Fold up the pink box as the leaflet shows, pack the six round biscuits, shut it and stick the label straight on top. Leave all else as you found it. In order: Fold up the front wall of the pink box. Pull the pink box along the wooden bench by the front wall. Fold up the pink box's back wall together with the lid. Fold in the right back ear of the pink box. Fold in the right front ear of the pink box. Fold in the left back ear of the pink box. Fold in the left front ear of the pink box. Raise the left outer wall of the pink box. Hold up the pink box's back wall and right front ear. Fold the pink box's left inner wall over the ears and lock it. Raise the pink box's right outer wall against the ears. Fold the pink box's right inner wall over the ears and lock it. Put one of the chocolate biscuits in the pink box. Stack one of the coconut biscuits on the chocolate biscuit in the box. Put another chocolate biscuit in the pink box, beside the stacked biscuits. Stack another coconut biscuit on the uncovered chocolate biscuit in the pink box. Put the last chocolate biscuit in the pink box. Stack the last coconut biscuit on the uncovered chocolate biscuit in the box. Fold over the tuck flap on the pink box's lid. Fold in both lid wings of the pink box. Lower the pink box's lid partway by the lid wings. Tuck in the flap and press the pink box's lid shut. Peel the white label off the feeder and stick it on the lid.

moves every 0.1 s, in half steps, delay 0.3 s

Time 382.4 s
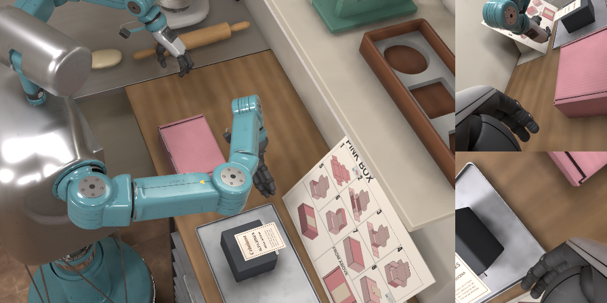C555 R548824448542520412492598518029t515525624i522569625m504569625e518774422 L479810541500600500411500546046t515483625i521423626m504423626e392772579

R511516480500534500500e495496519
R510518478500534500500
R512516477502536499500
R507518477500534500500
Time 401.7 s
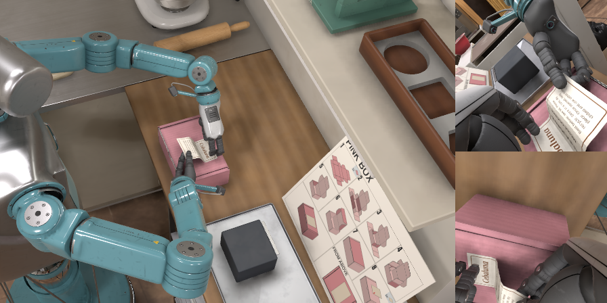C555 R492825473506500600471596502000t517536624i522550626m504550626e497760367 L507829487500600500461500592038t515479624i521427625m504427625e432781526

Rt501495500
Rt500491501i500502501
Rt498490501
Rt496490501
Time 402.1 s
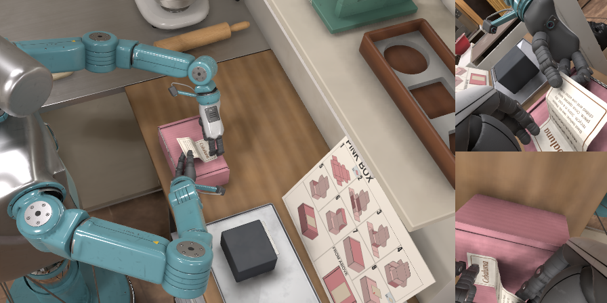C555 R492825474506500600471596502001t518533623i522548625m504550625e497760366 L507829487500600500461500592038t515479624i521427625m504427625e432781526

Rt496491500
Rt497495500
Rt498497500
hold
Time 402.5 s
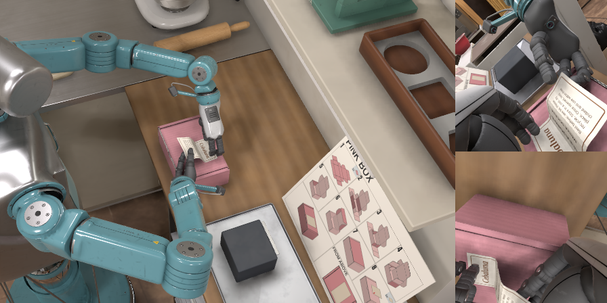C555 R492825473506500600471596502014t515521625i522550626m504550625e497760366 L507829487500600500461500592038t515479624i521427625m504427625e432781526

Rt499500500
hold
Re495522485
hold
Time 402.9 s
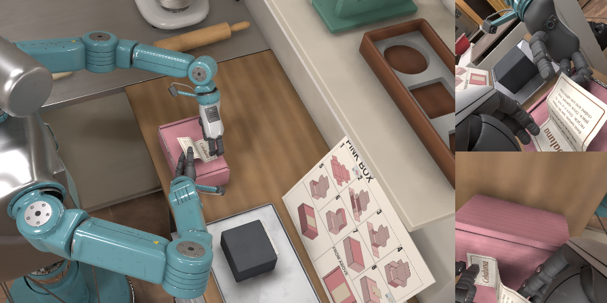C555 R492825473506500600472596502016t513519625i522550626m504550625e497760366 L507829487500600500461500592038t515479624i521427625m504427625e432781526

Re492532482
Re491536480
Re488542479
Re487544480 L500500500
